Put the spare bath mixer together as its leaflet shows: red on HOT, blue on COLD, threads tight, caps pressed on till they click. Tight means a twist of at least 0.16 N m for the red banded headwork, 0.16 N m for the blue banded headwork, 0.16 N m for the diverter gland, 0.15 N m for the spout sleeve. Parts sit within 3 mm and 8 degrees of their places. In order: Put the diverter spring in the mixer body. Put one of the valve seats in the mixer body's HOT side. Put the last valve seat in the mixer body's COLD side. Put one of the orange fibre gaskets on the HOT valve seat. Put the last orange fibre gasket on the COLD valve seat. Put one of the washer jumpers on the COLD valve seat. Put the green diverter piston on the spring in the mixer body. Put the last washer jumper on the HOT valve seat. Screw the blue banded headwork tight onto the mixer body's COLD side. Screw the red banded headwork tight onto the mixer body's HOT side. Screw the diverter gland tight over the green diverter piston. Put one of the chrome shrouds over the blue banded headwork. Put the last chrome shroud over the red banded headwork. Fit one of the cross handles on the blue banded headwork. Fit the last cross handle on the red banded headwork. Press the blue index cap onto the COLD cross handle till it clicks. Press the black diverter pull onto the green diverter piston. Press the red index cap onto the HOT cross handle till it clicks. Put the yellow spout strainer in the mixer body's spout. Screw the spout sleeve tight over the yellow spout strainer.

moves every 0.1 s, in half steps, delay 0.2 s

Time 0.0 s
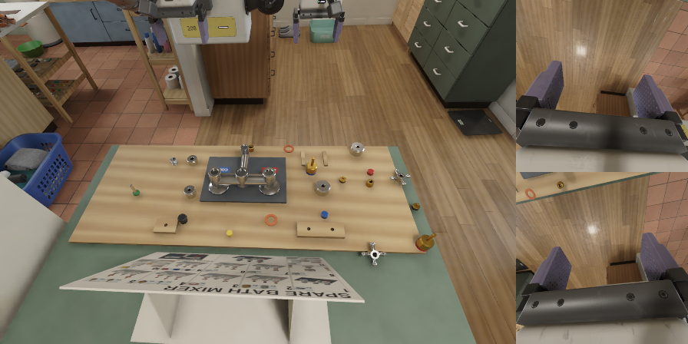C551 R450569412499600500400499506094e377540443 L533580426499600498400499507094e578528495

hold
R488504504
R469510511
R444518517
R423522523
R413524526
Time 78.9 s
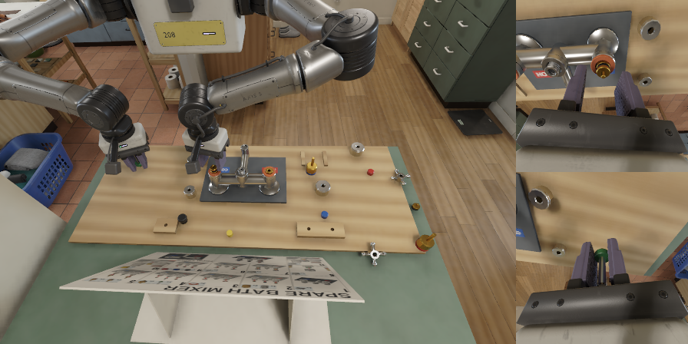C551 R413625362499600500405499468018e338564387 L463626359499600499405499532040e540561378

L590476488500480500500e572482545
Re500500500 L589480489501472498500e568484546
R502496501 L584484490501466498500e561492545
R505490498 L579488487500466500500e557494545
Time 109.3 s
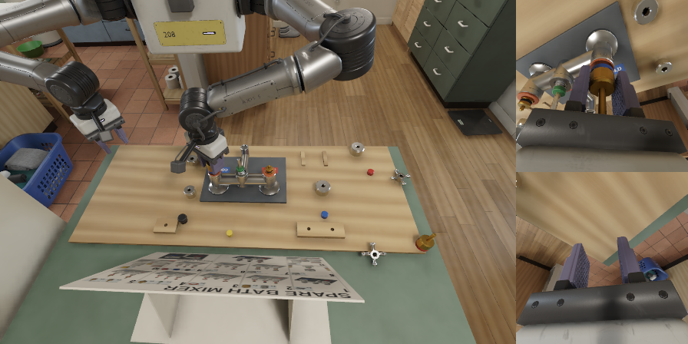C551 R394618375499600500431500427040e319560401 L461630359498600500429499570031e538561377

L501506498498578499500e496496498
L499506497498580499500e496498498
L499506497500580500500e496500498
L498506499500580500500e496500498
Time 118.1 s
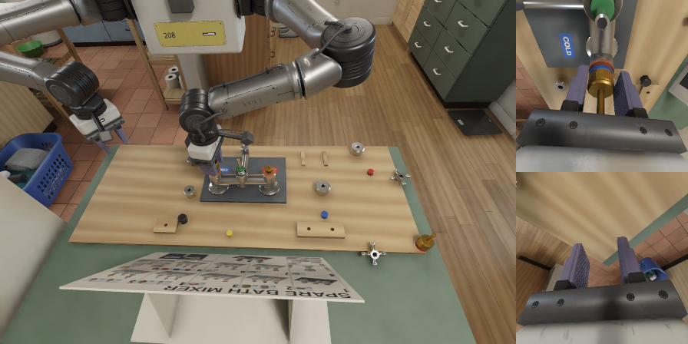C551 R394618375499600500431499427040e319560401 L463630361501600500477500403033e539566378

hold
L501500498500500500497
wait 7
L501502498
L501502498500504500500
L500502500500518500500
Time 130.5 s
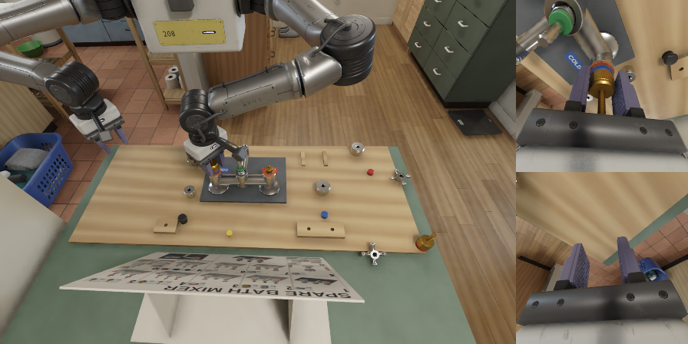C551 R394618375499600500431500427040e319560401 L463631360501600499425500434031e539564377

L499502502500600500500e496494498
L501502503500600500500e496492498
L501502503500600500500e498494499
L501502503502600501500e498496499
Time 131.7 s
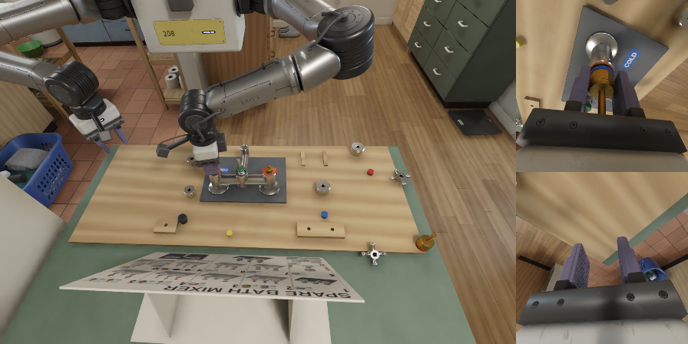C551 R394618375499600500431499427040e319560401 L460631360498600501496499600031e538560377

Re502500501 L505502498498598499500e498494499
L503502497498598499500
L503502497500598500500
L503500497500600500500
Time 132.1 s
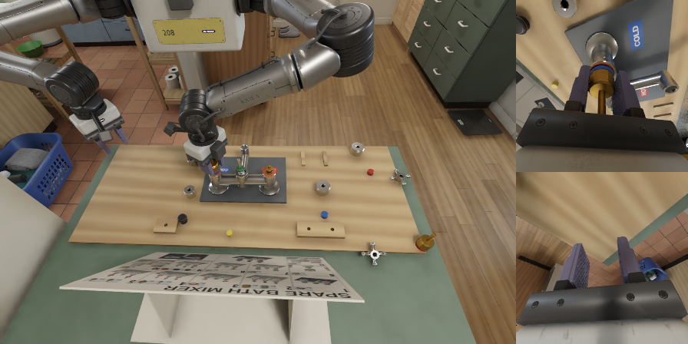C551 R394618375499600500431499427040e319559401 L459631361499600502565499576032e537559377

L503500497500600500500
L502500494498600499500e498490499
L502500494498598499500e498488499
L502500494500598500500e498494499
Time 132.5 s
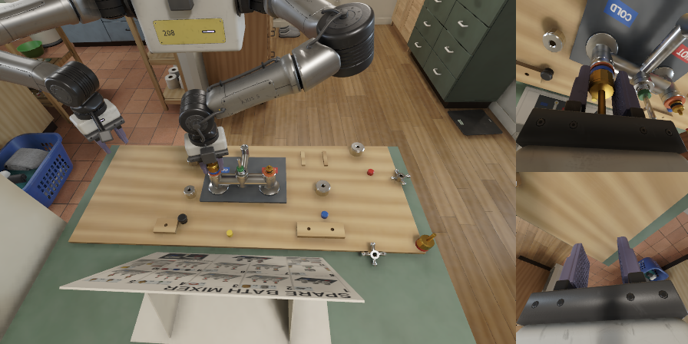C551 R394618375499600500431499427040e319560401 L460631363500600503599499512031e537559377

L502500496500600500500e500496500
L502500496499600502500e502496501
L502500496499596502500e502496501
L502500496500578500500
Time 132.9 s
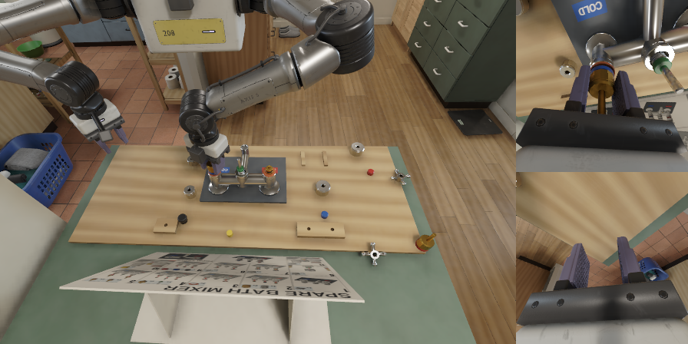C551 R394618375499600500431499427040e319559401 L462631363502600502581500441031e537557376

L502500496500556500500
L500500496500530500500
hold
hold
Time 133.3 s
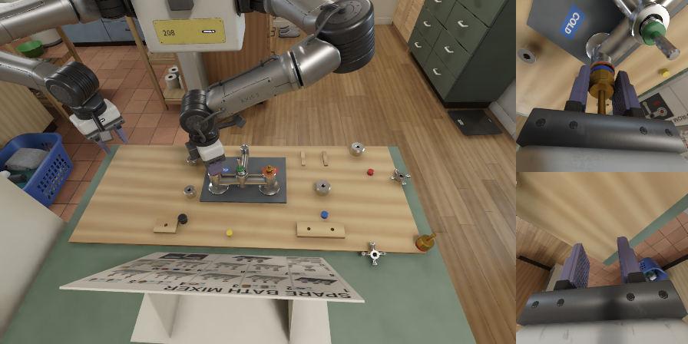C551 R394618375499600500431499427040e319559401 L463631363502600501541500409031e537557376

hold
L501500498499500502511
hold
L502500496500498500500
hold
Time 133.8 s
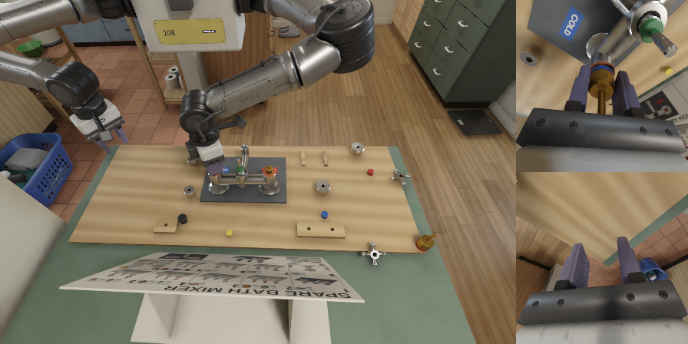C551 R394618375499600500431500427040e319559401 L463631363502600501539500408031e537557376

hold
hold
L497498501
L496498500
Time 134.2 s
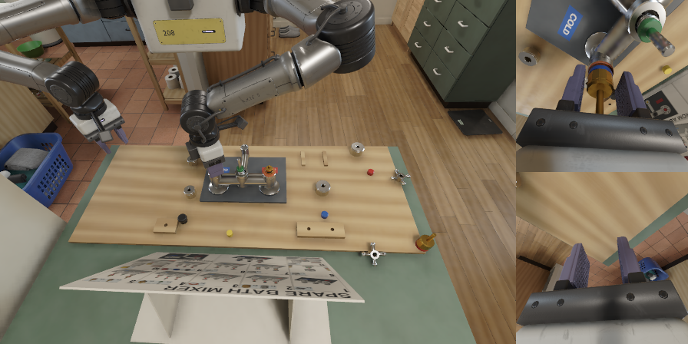C551 R394618375499600500431499427040e319559401 L463631362502600501539500408042e537557377

L496500500500488500500
L498500499500468500500
L500500500500444500500
L500500500500420500500e502498501
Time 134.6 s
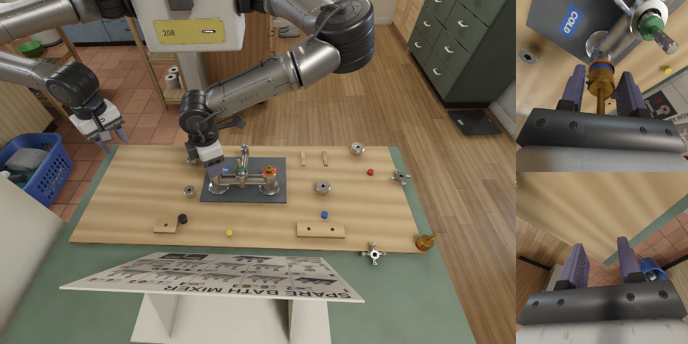C551 R394618375499600500431499427040e319559401 L462631362502600501543500410042e537557376

L499500502500404500500e500496500
L499500502501400498500e498500499
L500500500501400498500e500504500
L500500500500400500500e502506501
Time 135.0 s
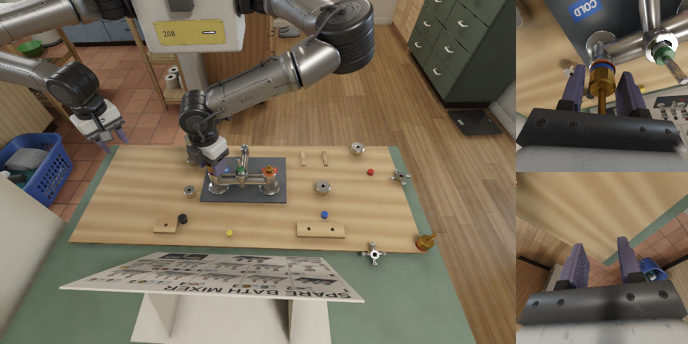C551 R394618375499600500431499427040e319560401 L461631363501600502584500446042e537557376

L500498500498400499500e502504501
L500500500500400500500e500502500
L500500500500400500500
L500500500500400500500
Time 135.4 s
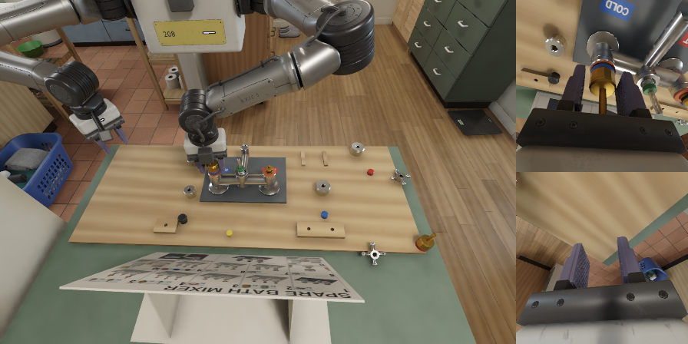C551 R394618375499600500431499427040e319560401 L460631362500600502598500517042e537558376

L500502500501400498500
L500500500501400498500e498502499
L498500499500398500500
L500500500500398500500
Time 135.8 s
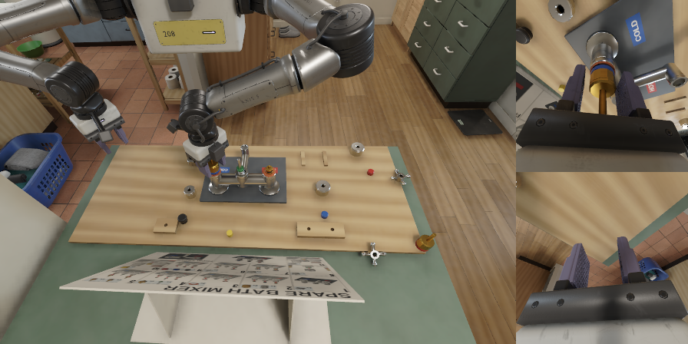C551 R394618375499600500431500427040e319560401 L460631361499600502560499580042e537559377

L500502500500400500500e502504501
L500500500500402500500
L498498499500400500500
L500500500500400500500e503504499
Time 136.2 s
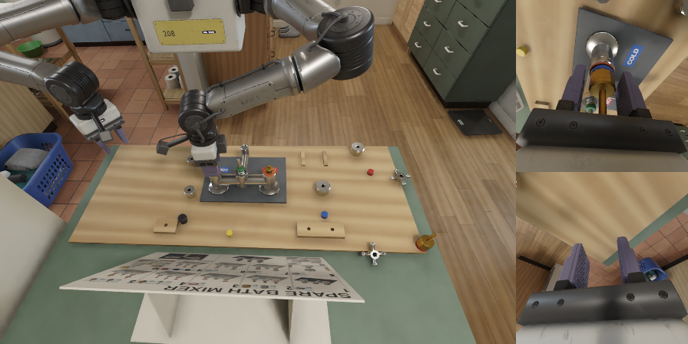C551 R394618375499600500431500427040e319560401 L460631360498600501488499599042e537560377

L500500500500400500500e500502500
L500500500500400500500e502504501
L501498498500400500500e504506502
L501500498500400500500e504506502
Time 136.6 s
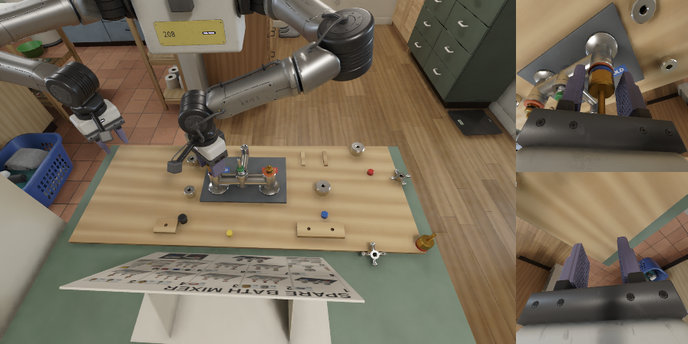C551 R394618375499600500431499427040e319560401 L461631359498600499424499565042e538561377

L500500500500398500500e502506501
L500500500500400500500e502506501
L502500501500400500500e504508502
L502500501500400500500e504506502
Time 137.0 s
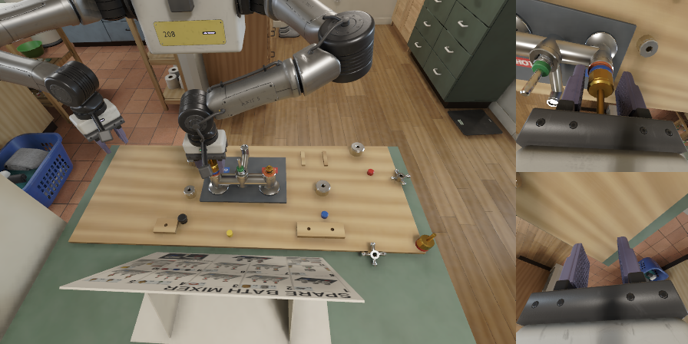C551 R394618375499600500431499427040e319560401 L462631359499600498400499495042e538562377

L502502501500400500500e504508502
Re501492498 L500500500500400500500e502508501
L500500500500412500500e502506501
L500500500500430500500e502504501
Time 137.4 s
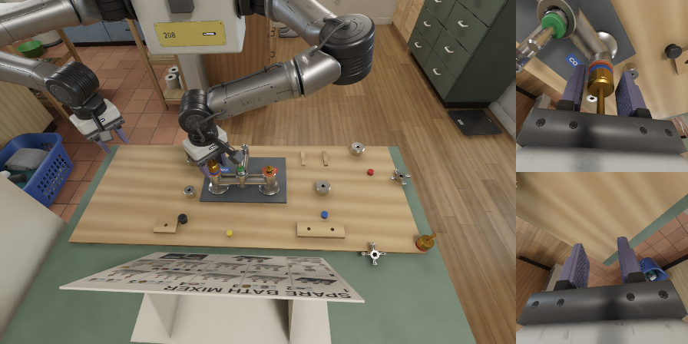C551 R394618375499600500431499427040e319560401 L463631360501600498431499428042e539564377

L499502502500456500500
L500498500500482500500
hold
L500500500
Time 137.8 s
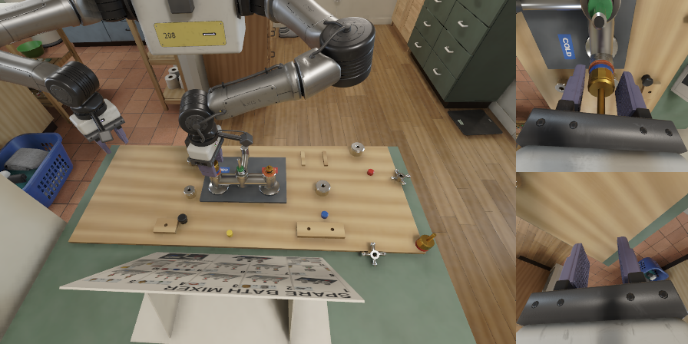C551 R394618375499600500431499427040e319560401 L463631361502600499476499403042e539565377

hold
L500500500500500500497
L500500500
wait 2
L500500500500500500497
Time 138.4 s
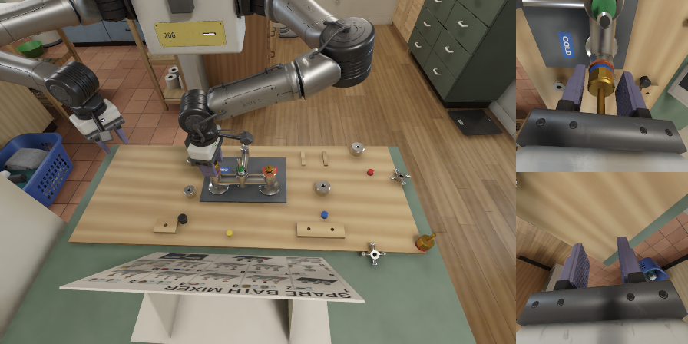C551 R394618375499600500431499427040e319560401 L463631361502600499478500402042e539565377

hold
L500500500500500500497
hold
L500500500500500500497
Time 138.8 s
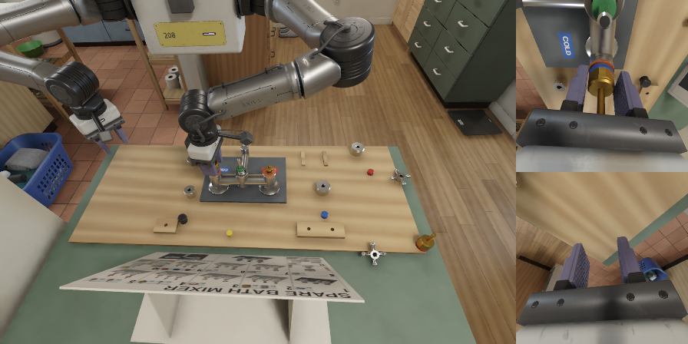C551 R394618375499600500431499427040e319560401 L463631361502600499478500402036e539565377

hold
L499500497500500500497
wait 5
L499502497
L499502497500504500500
L499502497500520500500
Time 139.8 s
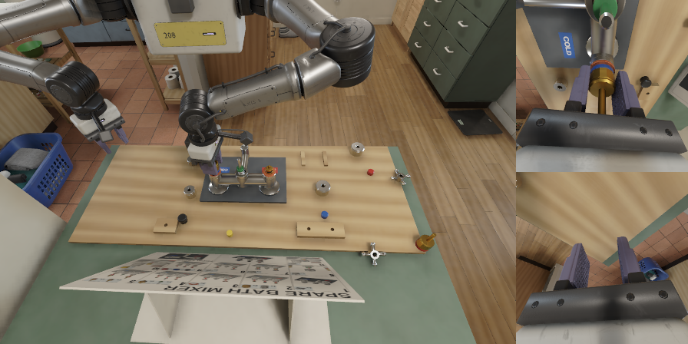C551 R394618375499600500431500427040e319560401 L463631362502600499478500402031e539565377

L499502497500542500500
L499502497500570500500
L498502499500592500500e494492498
L499504497500600500500e494490498
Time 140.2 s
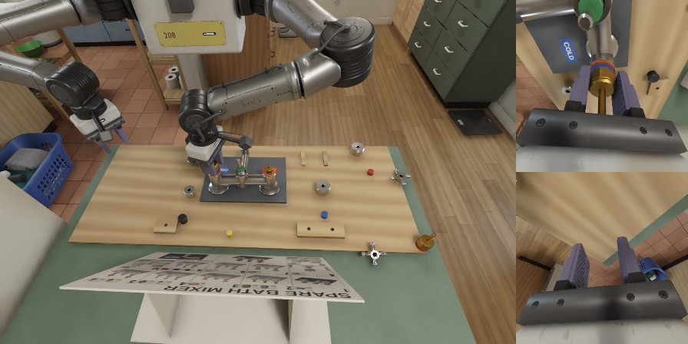C551 R394618375499600500431500427040e319560401 L463631361502600499457500410031e539565377

L499504497500602500500e496494498
L499504497499602502500e498496499
L499504497499602502500e498496499
L498502499500602500500e496496498
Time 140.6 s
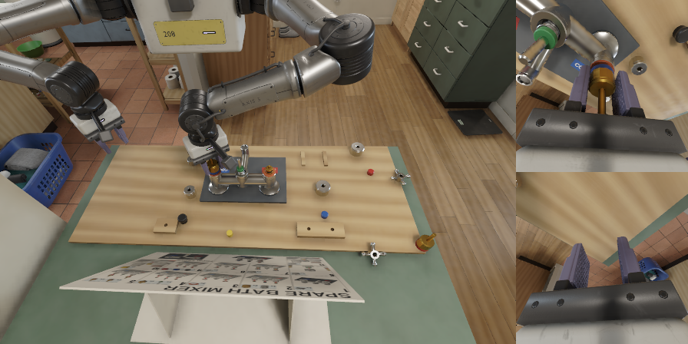C551 R394618375499600500431500427040e319559401 L463631360501600498408500462031e538564377

L498502499500602500500e496496498
L498502499500602500500e496494498
L498502499500602500500e496494498
L498502499500602500500e496494498
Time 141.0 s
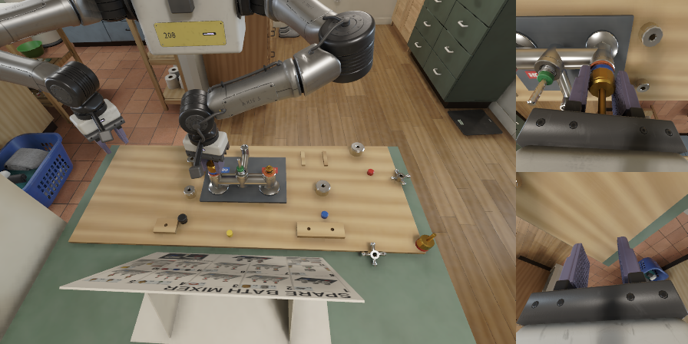C551 R394618375499600500431499427040e319560401 L462631359499600499406499535031e538562377

L498502499500602500500e496496498
L498502499500602500500e498496499
L498502499500602500500e498496499
L498502499500602500500e498496499
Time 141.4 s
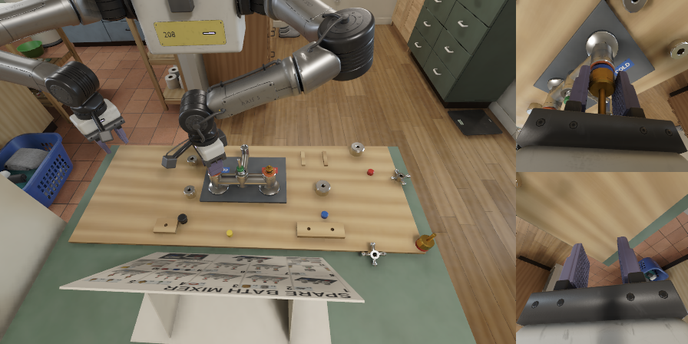C551 R394618375499600500431500427040e319559401 L461631359498600500456499590031e538561377

L498502499500600500500e498496499
L498502499502600501500e498496499
L498502499502602501500e498496499
L498500499500602500500e498496499
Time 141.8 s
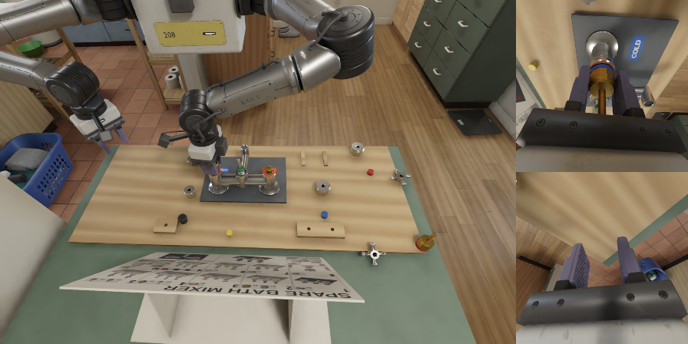C551 R394618375499600500431499427040e319560401 L460631360499600501530499595031e538560377

L498500499499602502500e500496500
L498500499499600502500e500494500
L498500499500600500500e496494498
L498500499500600500500e498496499
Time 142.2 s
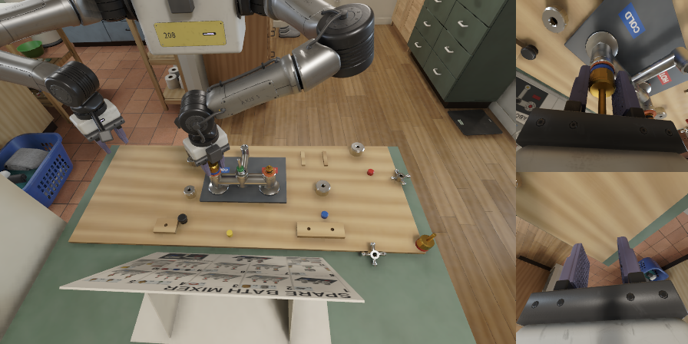C551 R394618375499600500431499427040e319560401 L460631362499600502587499549031e537559377

L498500499500600500500e498498499
L498502499500600500500e498498499
L498502499499600502500e500496500
L498502499499602502500e500496500
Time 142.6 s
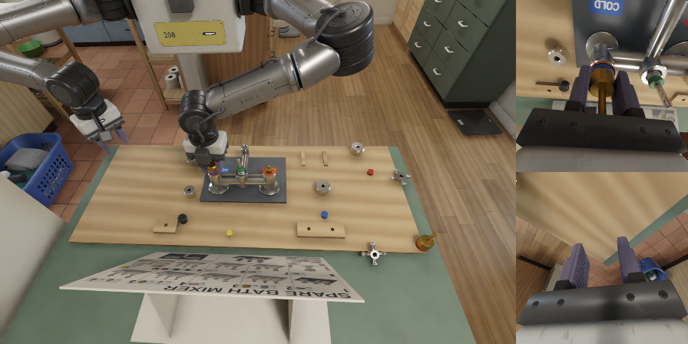C551 R394618375499600500431500427040e319560401 L461631363501600502597499476031e537558376

L498502499500598500500e498498499
L499500497500580500500e498498499
L499500497500558500500
L499500497500530500500
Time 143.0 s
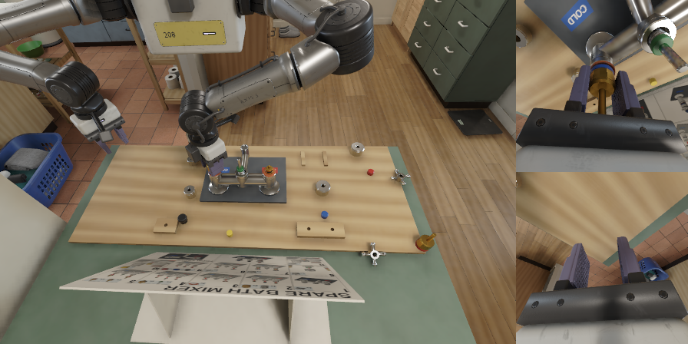C551 R394618375499600500431500427040e319560401 L462631363502600501557499418031e536557376

hold
hold
L499500497499500502511
hold
hold
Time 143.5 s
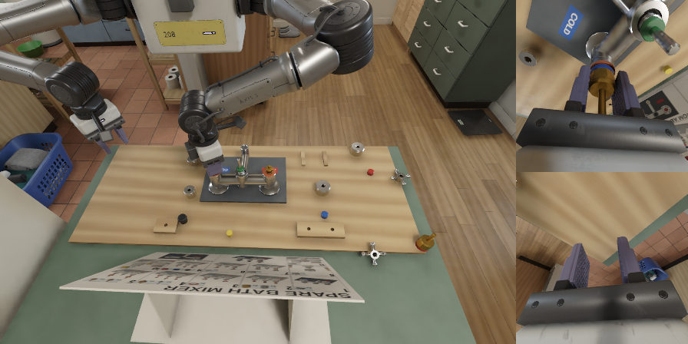C551 R394618375499600500431500427040e319559401 L462631362503600500539499408031e536557376

hold
hold
hold
hold
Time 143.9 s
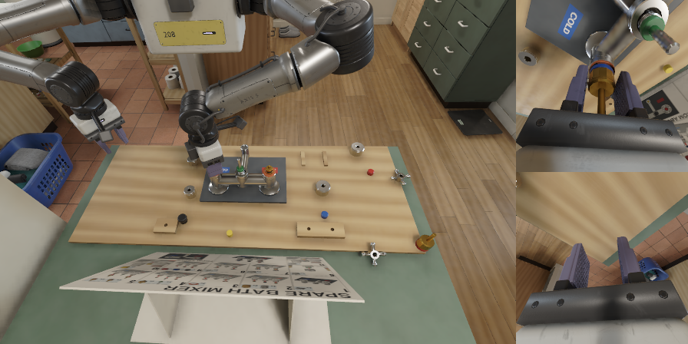C551 R394618375499600500431499427040e319559401 L462631362502600500539499408041e536557376

hold
L500500500500496500500
L500500500500478500500
L500500500500456500500
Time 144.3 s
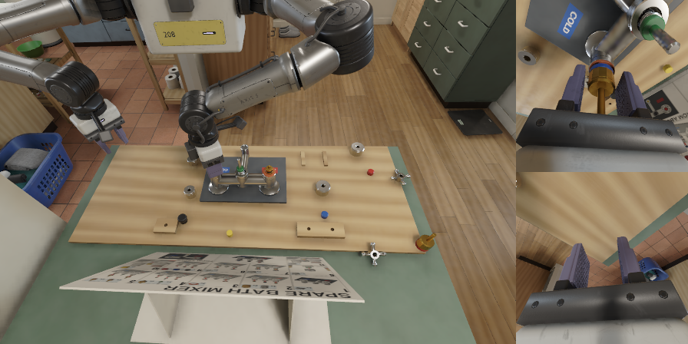C551 R394618375499600500431499427040e319559401 L462631362502600500539499408042e537557376

L500500500500432500500
L500500500500412500500e500498500
L500500500500402500500e500498500
L497498501500398500500e498500499
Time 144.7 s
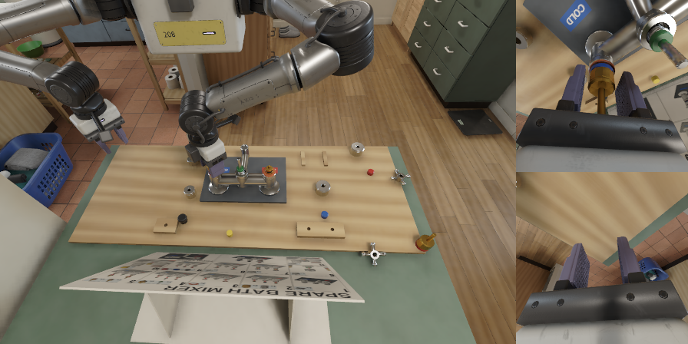C551 R394618375499600500431499427040e319559401 L462631362502600501566499425042e537558376

L499500502502398501500e502504501
L500500500500400500500e500504500
L500500500501400498500e498504499
L500500500500400500500e500504500
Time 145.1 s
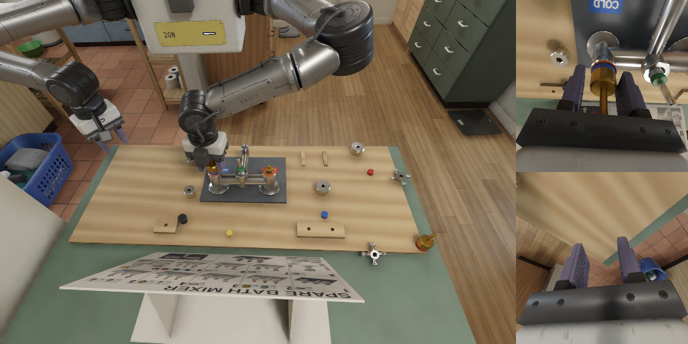C551 R394618375499600500431499427040e319560401 L460631362500600502599500489042e537558376

L500502500500400500500e502506501
L500500500500400500500e502504501
L500500500500400500500e500504500
L500500500500400500500e502504501
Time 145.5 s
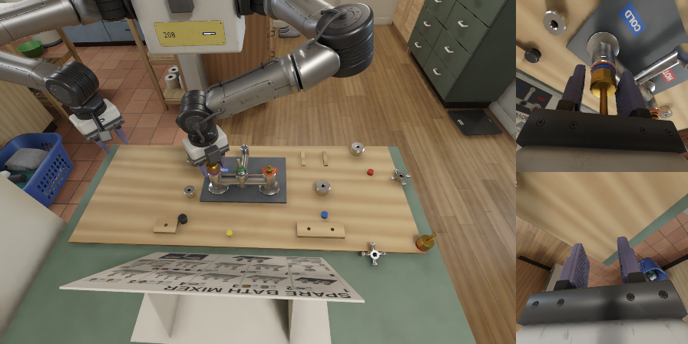C551 R394618375499600500431499427040e319560401 L459631361499600502580500560042e537559377

L500500500500398500500e500504500
L500502500500400500500e500506500
L500500500500400500500e500504500
L501500498500400500500e502506501
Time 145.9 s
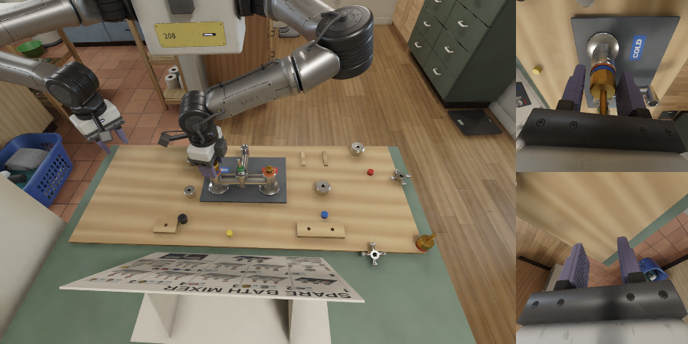C551 R394618375499600500431499427040e319560401 L460631360498600501517499599042e537560377

L501498498500400500500e502506501
L500500500502400501500e502506501
L500500500502398501500e502506501
L500500500500400500500e503506499
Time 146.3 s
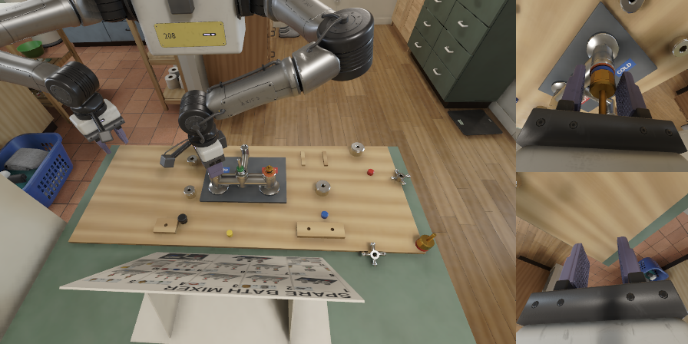C551 R394618375499600500431499427040e319560401 L460631359498600499445500584042e538561377

L502500501501400498500e502506501
L500500500500400500500e504506502
L500500500500400500500e502506501
L500500500500400500500e504506502
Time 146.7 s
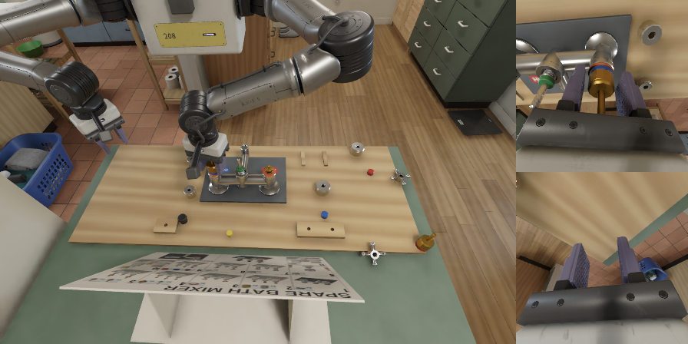C551 R394618375499600500431499427040e319560401 L462631359499600499403499523042e538562377

L500500500500400500500e502506501
L500500500500400500500e502506501
L500502500500400500500e504508502
L500500500500404500500e504506502
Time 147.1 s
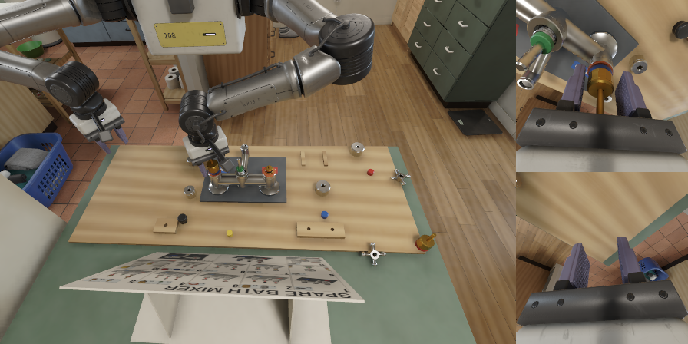C551 R394618375499600500431499427040e319560401 L463631360500600498413499450042e538564377

L500500500500420500500e502504501
L499500502500442500500
L499500502500470500500
L500500500500490500500
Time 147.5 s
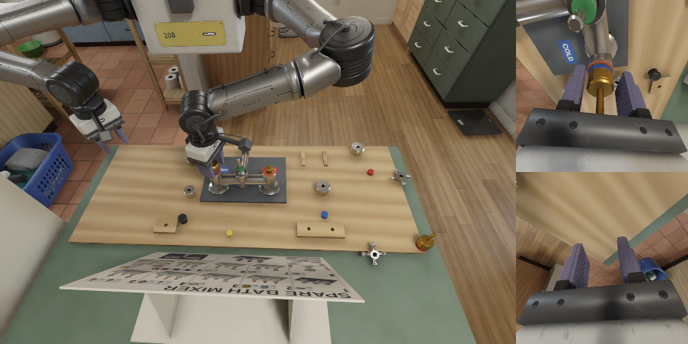C551 R394618375499600500431499427040e319560401 L463631361501600499465499406042e539565377

hold
hold
L500500500500502500497
hold
hold
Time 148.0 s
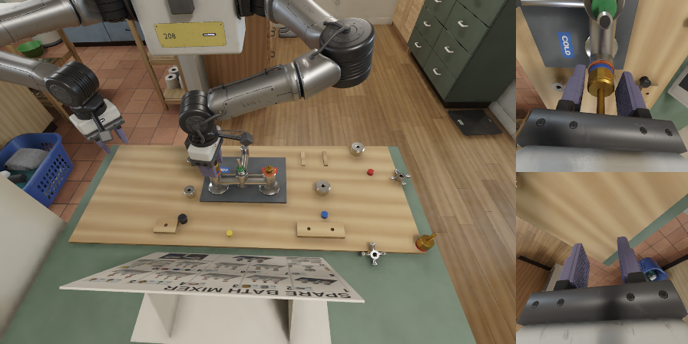C551 R394618375499600500431499427040e319560401 L463631361501600499478499402042e539566377

hold
hold
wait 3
L500500500500500500497
hold
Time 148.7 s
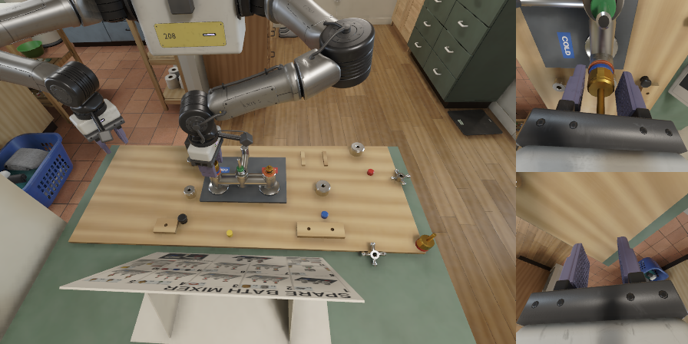C551 R394618375499600500431499427040e319560401 L463631361501600499478499403039e539566377

L500500500500500500497
hold
L500500500500500500497
hold
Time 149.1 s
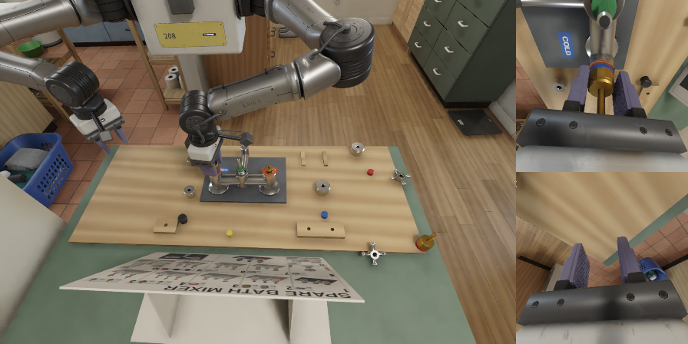C551 R394618375499600500431499427040e319560401 L463631361501600499478500403033e539565377

L499500497500500500497
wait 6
L499502497500502500500
L499502497500518500500
L499502497500540500500
